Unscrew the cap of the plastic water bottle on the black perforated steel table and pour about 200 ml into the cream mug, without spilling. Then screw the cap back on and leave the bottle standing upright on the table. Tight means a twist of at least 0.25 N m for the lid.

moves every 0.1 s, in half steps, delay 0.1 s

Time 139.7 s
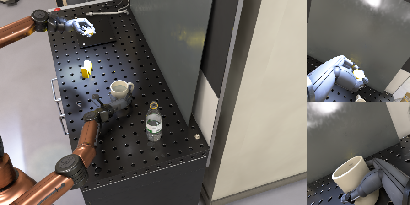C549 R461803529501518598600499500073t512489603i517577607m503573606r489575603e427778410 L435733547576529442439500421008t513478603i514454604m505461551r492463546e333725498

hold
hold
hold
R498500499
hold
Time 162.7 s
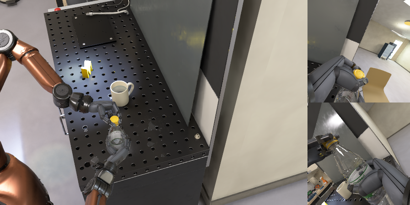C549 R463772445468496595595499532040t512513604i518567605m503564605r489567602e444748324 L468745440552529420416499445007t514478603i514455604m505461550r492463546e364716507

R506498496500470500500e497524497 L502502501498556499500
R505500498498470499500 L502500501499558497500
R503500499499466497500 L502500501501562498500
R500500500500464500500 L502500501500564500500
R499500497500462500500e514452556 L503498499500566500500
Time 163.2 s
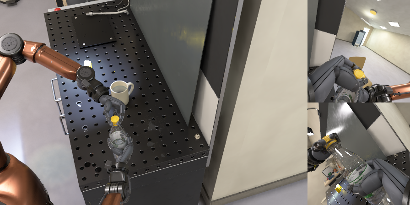C549 R463772444441496581581498559040t513513604i519567605m503564605r489566602e445746326 L466745439502529404400500498007t513478603i515455604m505461550r492463546e368721508

R501500498500462500500 L501498498500566500500t502465483i504524486
R501500498500466500500 L501500498500562500500t503464482i505525485
R501500498500472500500m501488495r500494500 L499500497500552500500t503463480i505527483
R501500498500478500500 L499498497500538500500
R498498499501486498500 L496498498500524500500
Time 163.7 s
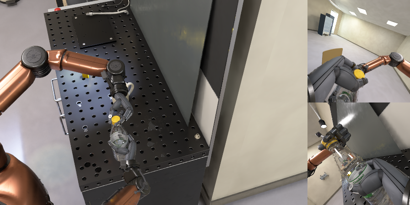C549 R463773443420496559559499580040t514513604i519567605m503564604r489565602e448739340 L465746439452529417413500550007t513478603i515455604m505461550r492463546e389730499

Rr501493499
L498498499500504500500
R500498500
hold
L499498502t502479493i502514494
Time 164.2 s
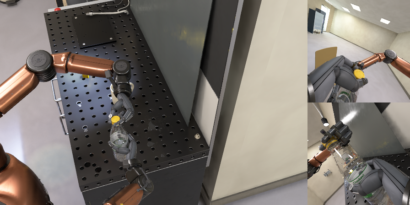C549 R463773443417496556556498583040t514513604i519567605m503564604r489565602e448739343 L465746439446529421417500556007t512478603i515455604m505461550r492463546e394732496

L498494504t501500500i500501500m500500501
L500492506t500502500i500498500
L501494507t500504500i500497500
Rt501538487i498475494m501488496 L504494506t500508500i499487500m500501502r500501502
L506496507t501516501i499477500m500503505r500502505
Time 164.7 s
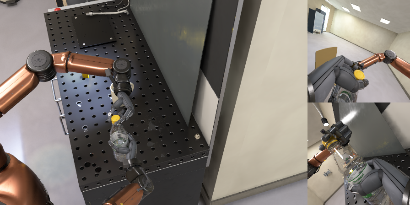C549 R463773443417496556556499583040t515513604i519567605m503564604r489564602e448739343 L465745440446529421417500556014t512482603i515450605m505461551r492463546e394732496

R498498499502504501500 L504498506500494500500t500513501i498475499m500500506r500502506
R498498499502510501500 L498498504500482500500t500504501i499487500m500501507r500502506
R498496499500520500500e495504465 L496496505500464500500t500498500i499498500m500500506r500501504
R497496501500530500500 L491498505500446500500i500504501
R496496498501538498500 L490498504500432500500m500500503r500500502
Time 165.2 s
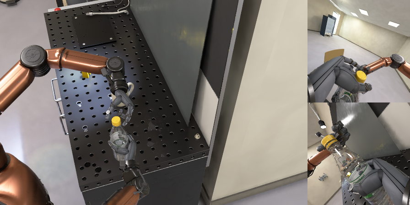C549 R463773443424496565565498576039t513513604i517566604m503564604r489565602e448739339 L466744442462529412408500539034t513492604i513428605m505463560r492466554e388729500

R496498498501542498500 L488498502500428500500
R496498500500538500500 L491502501502432501500
R497500501499532502500 L493502501501442503500
R500500500500528500500 L493500501499450502500
R498496499501524498500e476592464 L494500500500454500500
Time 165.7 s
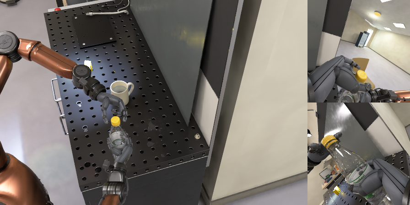C549 R463773444450495586587499550039t513513604i517566604m503564604r489565602e444751324 L466744442518529406402499481032t513492604i513431606m505463562r492466556e364719508

R496496498501522498500 L494500498500458500500
R496498500500520500500 L496500498500462500500
R499500502498520499500 L496500500500464500500e497492497
R501498503498522499500 L496500500500462500500
R497498501500532500500 L493500495500446500500
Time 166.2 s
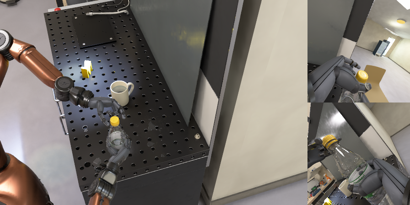C549 R463772444468496595595498532039t512513604i517566604m503564604r489565602e442757320 L466744442551529419416499446032t513492604i513431606m505463562r492466556e359717509

R497500501500540500500 L494500493500432500500
R499500502500540500500 L494500493502428501500
R499500502500536500500 L494500493502434501500
R499500502499530502500 L494500493502448501500e584488450
R499500502499520502500 L497500497500464500500
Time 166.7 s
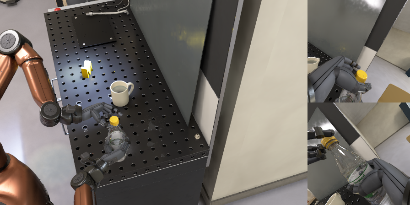C549 R464773445500496600600498499039t512513604i517566604m503564604r489565602e446749329 L465744442587529460459499409032t513492604i513431606m505463562r492466556e375710499

R497498501500510500500 L500500500500480500500
Ri500477495r501493498
hold
hold
L501498498t500495500i500504499
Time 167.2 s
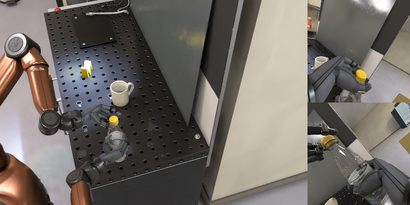C549 R464773445507496600600499493039t512513603i518566604m504564604r490565602e447749332 L465744442591529472471499404032t513492604i513431606m505463562r492466556e383710494

L502496496
R500498500 Lt500495500i500505500
L501498498t500496500i500505500
L503500499t500496500
Lt500496500i500505500
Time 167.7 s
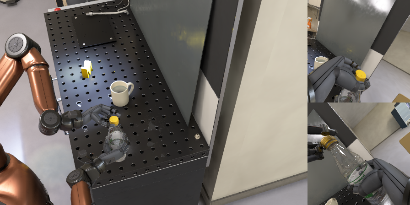C549 R464773445507496600600499493039t512513603i518566604m504564604r490565602e447749332 L466744442591529472471499404023t513486604i513437605m505463562r492466556e383710494

L503500499t500496500i500504500
L503500499t500496500i500504500
L503500499t500496500i500504500
L503500499t500496500i500504500
L503500497t499501500i499504500
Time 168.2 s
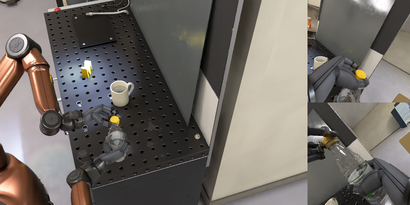C549 R464773445507496600600499493039t513513604i518566604m504564604r490565602e447749332 L466744441591529472470499404016t513481605i513442605m505463562r492466556e384710494

L503500497i499502500
L503500499t501485496i502514496m500500499r500500499
R497498501499498497500 L503502499500502500500t503469489i505527488m500500498r500500497
R497498501499494497500 L503502499500512500500t505460481i508535479m500500497
R500498500498488499500 L504500500500522500500i506532481m500500498
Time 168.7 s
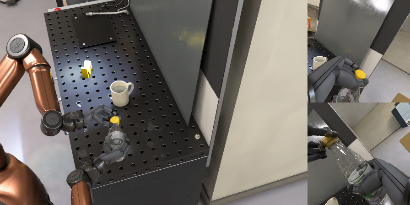C549 R464773445506495600600499494039t513513604i518566604m504564604r490565602e447749332 L467744441591529470469499405011t513479604i514448604m505463558r492466554e384710493

R500498500498480499500 L502498501500536500500t503464483i505529484m500500498r500500498
R501498498499474497500 L502500501500548500500t501471488i504522490m500499498r500500498e431514545
R501498498499470497500 L500498500498554499500t501472489i503521491r500500498
R502498496498468499500 L502498501498556499500t502469487i504524488m500501499r500500498
R502498496500468500500 L502498501500558500500t503466484i505528485r500500498
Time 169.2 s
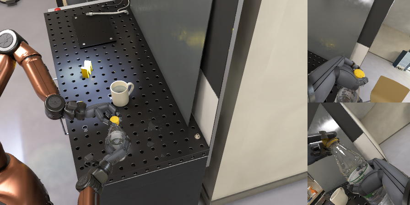C549 R463772445484496599599498516039t513513603i518566604m504564604r490565602e445749326 L467745440572529438435499424009t514477604i515450604m505461554r492466551e370713503

R502500496500468500500 L500498500500556500500t503463481i505530482r500500498
R501500498498472499500 L500498500501552498500r500499498
R496498498500472500500e472614480 L502498501500548500500m500501500
R506504500497480501500e450678494 L502498501500544500500
R513504495496484498500e441682523 L501498498500542500500
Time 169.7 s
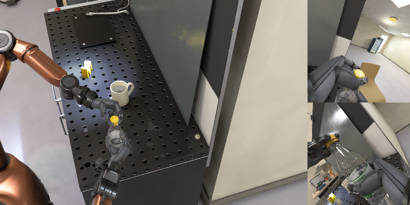C549 R462772445457495590590499543039t513513603i518566604m504564604r490565602e441765319 L467745440536530411407499463008t515476604i514452603m505461552r492465548e362718508

R508502492499480497500e451632540 L501498498498542499500r500499499
R497500497503472499500e476570542 L501496498498544499500
R498500499500472500500e496528535 L500496500500546500500
R498502499500472500500e507508529 L500496500502546501500
R498500499500476500500e512496522 L498496499502542501500t503467484i504524486
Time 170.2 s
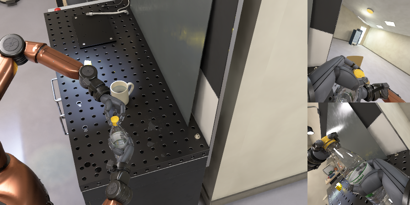C549 R463772444440497580580499560036t513515603i519564604m504563604r490564601e431794327 L466745439498529404400500502007t514476604i514452603m505461551r492464547e369722508

R498500499500482500500t504535488i498479496m500489497e511492515 L498498499502530501500t504464480i505527483
R498500499503486499500e508494512 L498496499500520500500t503467484i504524486
R498500499503490499500 L498496499500516500500t502470487i504521489
R499502502500490500500 L498496499502516501500t501474489i503518491
R499500502500490500500e509492510 L499496497502516501500
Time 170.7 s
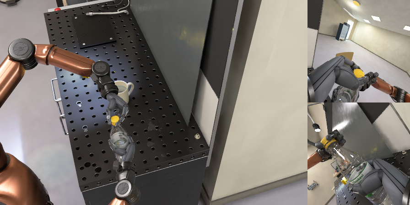C549 R463772443431496572572498569036t514515603i517565604m504562604r490563601e434793330 L465745439477529407403500524007t515476604i514451604m505462550r492464547e377725505

R500500500500490500500e510490508 L498498499500518500500t501472488i504521490
R498502499500488500500e510490508 L498498499500516500500t501474489i504520491
R499500502500488500500 L498498499502516501500
R499500502499490502500 L498496499502516501500
R497500501500490500500e510488508 L499496497502516501500
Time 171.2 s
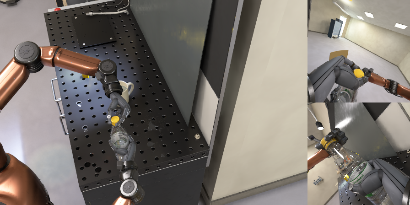C549 R463772443426497567567498574036t513515603i517565604m504562604r490563601e436791332 L465745439466529411407500536007t515475604i513450604m505462550r492464547e382727503

R497502501500490500500e510486508 L499498497500516500500t501472488i504523489
R499500502500490500500e509488510 L498498499500516500500t501474489i504521490
R500498500498502499500e498502499 L498498499500498500500
Re497506497
hold
